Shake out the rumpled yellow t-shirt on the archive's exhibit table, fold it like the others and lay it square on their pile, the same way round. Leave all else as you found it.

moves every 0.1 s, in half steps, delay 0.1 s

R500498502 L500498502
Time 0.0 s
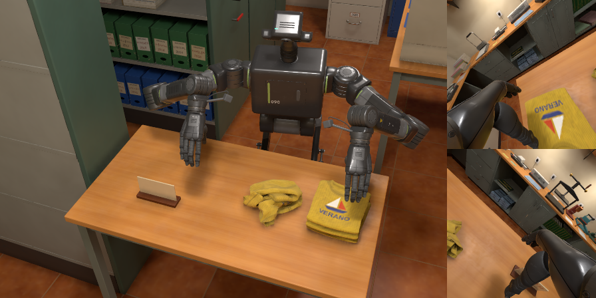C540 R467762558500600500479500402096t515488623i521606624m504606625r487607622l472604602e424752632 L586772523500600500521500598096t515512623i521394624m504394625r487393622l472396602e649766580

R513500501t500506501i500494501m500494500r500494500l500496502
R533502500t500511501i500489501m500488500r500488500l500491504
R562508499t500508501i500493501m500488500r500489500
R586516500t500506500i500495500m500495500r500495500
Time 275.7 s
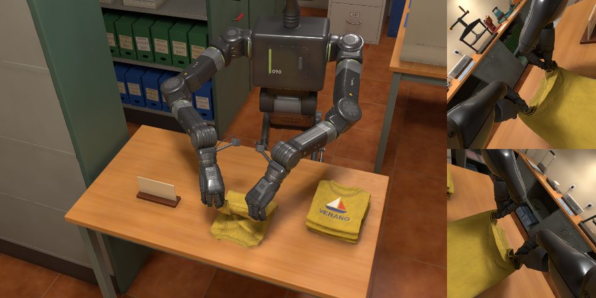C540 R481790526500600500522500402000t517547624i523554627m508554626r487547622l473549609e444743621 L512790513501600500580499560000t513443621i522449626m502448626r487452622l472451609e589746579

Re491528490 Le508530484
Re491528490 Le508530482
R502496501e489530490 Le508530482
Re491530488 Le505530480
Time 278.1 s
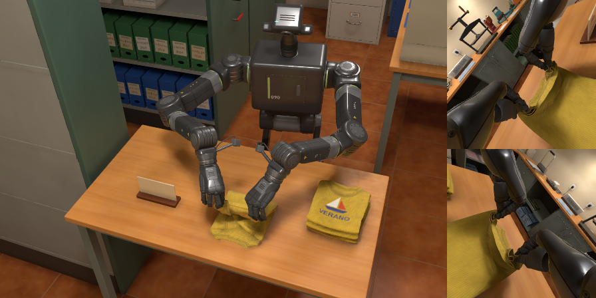C540 R481791525500600500522500402000t517547624i523554627m508554626r487547622l473549609e438759616 L512791512501600500580499560000t513443621i522449626m502448626r487452622l472451609e594762570

R496528484 L497526486
R496534484 L496532484
R496534484 L498534484
R497538486500500500500 L497536486
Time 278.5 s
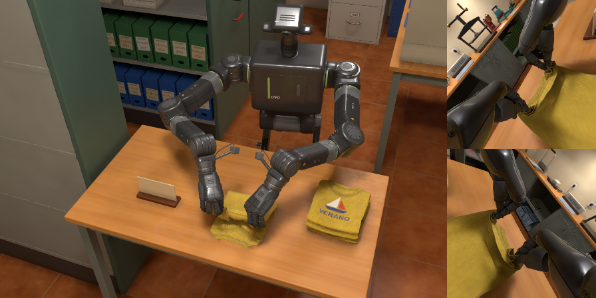C540 R480797522500600500522500402000t517547624i523554627m508554626r487547622l473549609e440762615 L511797509500600500580500560000t513443621i522449626m502448626r487452622l472451609e591764571

R497538486 L497538488
R497538488 L498536490
R498536492 L498534492
R499528496 L499526494
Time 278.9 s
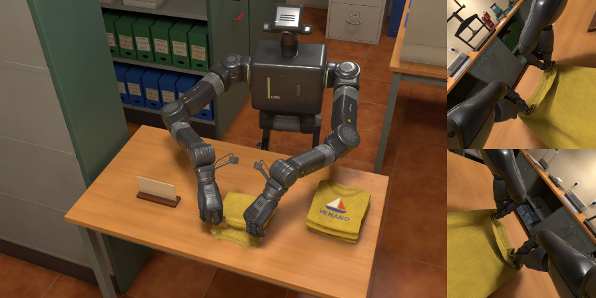C540 R479804519500600501522501402000t517547624i523554627m508554626r487547622l473549609e442764614 L510804507500600500580500560000t513443621i522449626m502448626r487452622l472451609e588766572

R500520498 L501520496
L502510500
hold
hold
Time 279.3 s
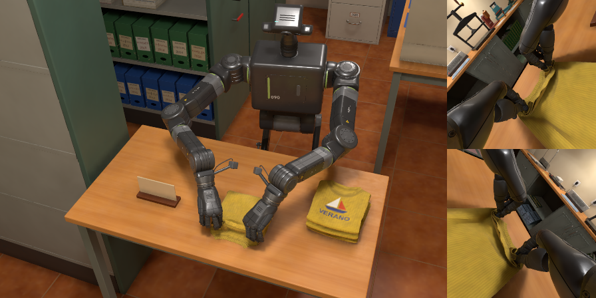C540 R479808519500600500522500402000t517547624i523554627m508554626r487547622l473549609e442767614 L510808506500600500580500560000t513443621i522449626m502448626r487452622l472451609e587768572

R502498501 L502496501
R502498501
R502498500
R501500498 L502500500500500502500
R499502494 L501502496
R498504492 L501504494
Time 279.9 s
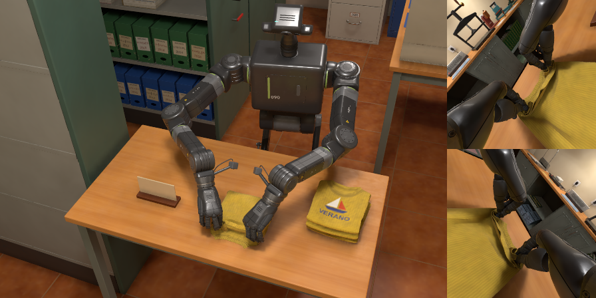C540 R479808518500600500522500402000t517547624i523554627m508554626r487547622l473549609e443767614 L510808506500600500580500560000t513443621i522449626m502448626r487452622l472451609e586768572

R495504489 L498504492
R495504489 L498504490
R496504491 L498504492
R498502492 L499502494
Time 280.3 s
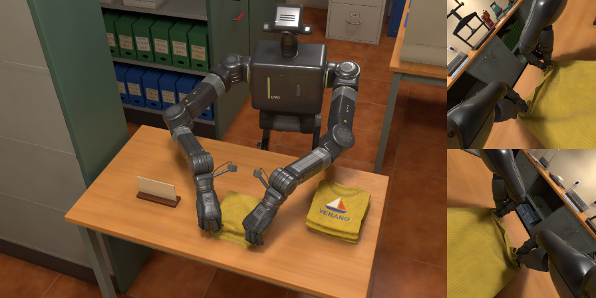C540 R477810516500600501522501402000t517547624i523554627m508554626r487547622l473549609e444767612 L509810504499600501580500560000t513443621i522449626m502448626r487452622l472451609e583767573

Le490488500
R501498498
L504498501
hold
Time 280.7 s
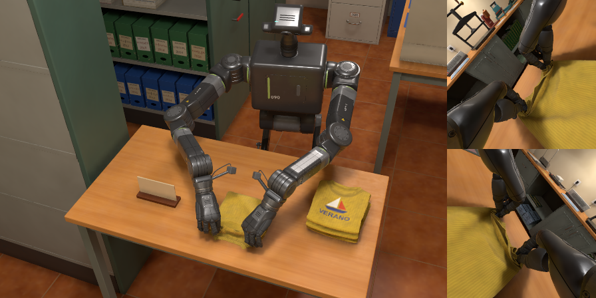C540 R477810515500600500522500402000t517547624i523554627m508554626r487547622l473549609e445767612 L509810503500600500580500560000t513443621i522449626m502448626r487452622l472451609e582765573

hold
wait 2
L503496505
hold
hold
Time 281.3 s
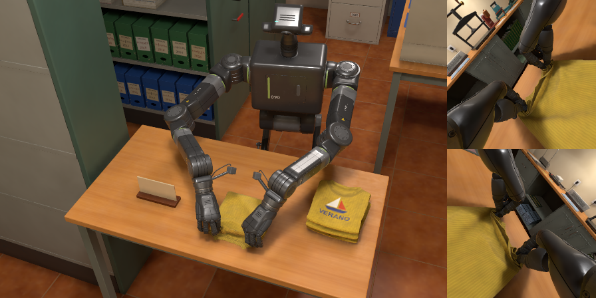C540 R477810515500600500522500402000t517547624i523554627m508554626r487547622l473549609e445767612 L509810503499600500580500560000t513443621i522449626m502448626r487452622l472451609e583765573

hold
L503496503
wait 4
Ri496473486 L502498501t509467477
R504498499t503532482i497479490m497489494r500504500l499504501 L500498500t507478486i498516492m503508495r500496500l499496500
R503498497t500505495i498497496m497501497r499515501l498514501 L498496500t504506499i499499498m502495498r500489500l499489501e487486499
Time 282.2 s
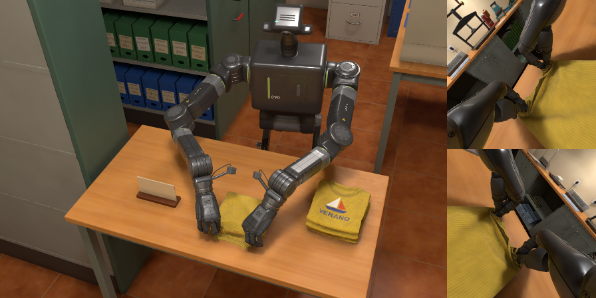C540 R477810515500600500522500402000t517547624i523554627m508554626r487547622l473549609e445767612 L509810503500600500580500560000t513443621i522449626m502448626r487452622l472451609e583765573

R503496495t499485500i500511500m497512499r500518501l499520500 L498496499t503528504i500486501m502487500r500479501l499482501e486484501
R503494495t500478500i500511498m498514499r500517500 L500494498t504529504i501482500m502485499r500486500l500482500e486484501
R505492497t500474500i499514499m498514500r501509499l501508499 L498494500t503539506i499480501m501485501r501491499l501489499e486488501
R505490497t500486500i499507499m499506500l501504500 L498490500t503532504i499482501m502491500r501496499l501495499e486486501
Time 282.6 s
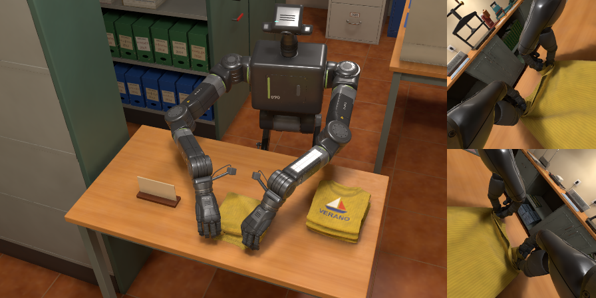C540 R477810513500600500522500402017t515533624i521564625m504566625r487566622l471568609e446767611 L508810502500600501580500560011t515462623i522438625m504434625r487434622l471432610e581762573

R503488497t500496500i500502500m500501500 L498488500t500509501i499496500m501499500e486486501
R502482500m500498501 L500482502t499498500i500502500m500502500r500498500e490486500
R502480501t500502501 L503478503t499494500e496486499
R503474503 L505474505e503484497
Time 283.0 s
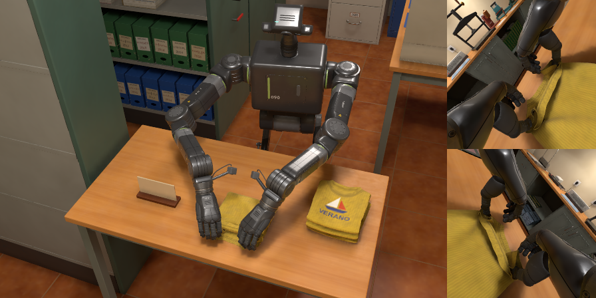C540 R477808513500600500522500402030t515524624i521569625m504569625r488568622l472570610e447766610 L507808502500600501580500560034t515479624i521429625m505430625r488431622l472429609e580760573

R501474506 L508474506e509484494
R500474510 L510474506
R500476510 L510476508
R502482508
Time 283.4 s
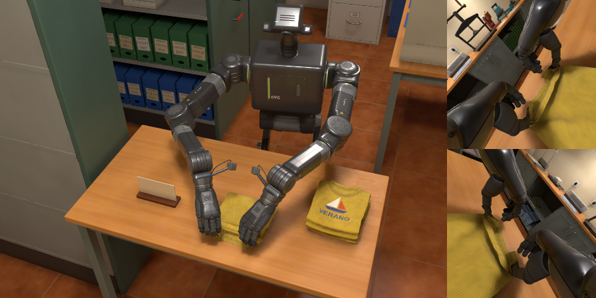C540 R477804514500600500522500402028t515525625i521568625m504568626r488568622l472571610e445764611 L508803502500600500580500560029t515475624i521432625m504431625r488431621l472429609e583757572

hold
hold
hold
L503496503
